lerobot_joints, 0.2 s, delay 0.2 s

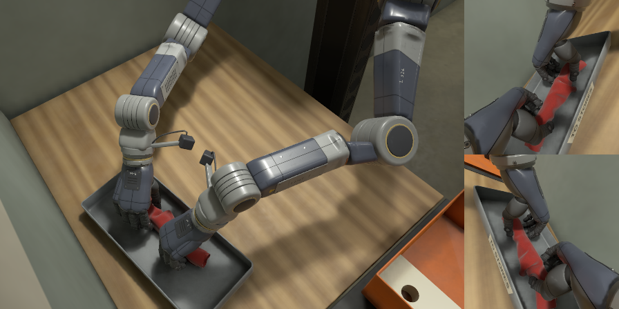R joints -5 59 -36 44 33 -59 -4, 673 30 843, 0 1 -100, 84 54 0, 24, tips 24 28 124, 21 72 126, 3 61 125, -13 57 121, -28 59 109. L joints 25 60 -60 56 55 -58 -11, 671 142 841, 0 0 -100, -86 51 0, 23, tips 24 -29 123, 21 -71 126, 4 -63 125, -12 -58 122, -28 -60 110. Torso joints 552. Base. Camera 792 438 1574, -40 -43 -81, -69 72 -5
{"right_j1.pos": -5.0, "right_j2.pos": 58.7, "right_j3.pos": -36.2, "right_j4.pos": 43.9, "right_j5.pos": 33.0, "right_j6.pos": -58.5, "right_j7.pos": -3.8, "right_grip.pos": 25, "right_thumb_x.pos": 24.1, "right_thumb_y.pos": 27.9, "right_thumb_z.pos": 123.5, "right_index_x.pos": 21.1, "right_index_y.pos": 71.7, "right_index_z.pos": 126.5, "right_middle_x.pos": 3.3, "right_middle_y.pos": 61.5, "right_middle_z.pos": 124.9, "right_ring_x.pos": -12.6, "right_ring_y.pos": 56.9, "right_ring_z.pos": 121.5, "right_little_x.pos": -27.8, "right_little_y.pos": 59.0, "right_little_z.pos": 109.4, "left_j1.pos": 24.8, "left_j2.pos": 60.2, "left_j3.pos": -60.3, "left_j4.pos": 55.6, "left_j5.pos": 55.5, "left_j6.pos": -57.7, "left_j7.pos": -11.3, "left_grip.pos": 24, "left_thumb_x.pos": 23.9, "left_thumb_y.pos": -29.2, "left_thumb_z.pos": 123.5, "left_index_x.pos": 20.6, "left_index_y.pos": -71.3, "left_index_z.pos": 126.3, "left_middle_x.pos": 4.3, "left_middle_y.pos": -62.8, "left_middle_z.pos": 125.0, "left_ring_x.pos": -12.2, "left_ring_y.pos": -57.8, "left_ring_z.pos": 121.8, "left_little_x.pos": -27.5, "left_little_y.pos": -59.8, "left_little_z.pos": 109.5, "t1.pos": 552.4, "forward.pos": 0.0, "left.pos": 0.0, "turn_left.pos": 0.0}

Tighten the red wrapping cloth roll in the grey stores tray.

{"right_j1.pos": -4.1, "right_j2.pos": 58.2, "right_j3.pos": -36.1, "right_j4.pos": 44.7, "right_j5.pos": 33.3, "right_j6.pos": -59.1, "right_j7.pos": -4.8, "right_grip.pos": 9, "right_thumb_x.pos": 16.7, "right_thumb_y.pos": 41.8, "right_thumb_z.pos": 120.1, "right_index_x.pos": 20.5, "right_index_y.pos": 53.4, "right_index_z.pos": 122.7, "right_middle_x.pos": 4.3, "right_middle_y.pos": 55.5, "right_middle_z.pos": 123.2, "right_ring_x.pos": -12.6, "right_ring_y.pos": 55.6, "right_ring_z.pos": 121.4, "right_little_x.pos": -27.8, "right_little_y.pos": 57.6, "right_little_z.pos": 109.4, "left_j1.pos": 25.4, "left_j2.pos": 60.2, "left_j3.pos": -59.9, "left_j4.pos": 55.5, "left_j5.pos": 56.4, "left_j6.pos": -58.0, "left_j7.pos": -13.0, "left_grip.pos": 9, "left_thumb_x.pos": 16.9, "left_thumb_y.pos": -42.2, "left_thumb_z.pos": 120.5, "left_index_x.pos": 20.7, "left_index_y.pos": -55.0, "left_index_z.pos": 122.9, "left_middle_x.pos": 4.2, "left_middle_y.pos": -57.1, "left_middle_z.pos": 124.0, "left_ring_x.pos": -12.2, "left_ring_y.pos": -57.3, "left_ring_z.pos": 121.8, "left_little_x.pos": -27.5, "left_little_y.pos": -59.7, "left_little_z.pos": 109.5, "t1.pos": 552.5, "forward.pos": 0.0, "left.pos": 0.0, "turn_left.pos": 0.0}
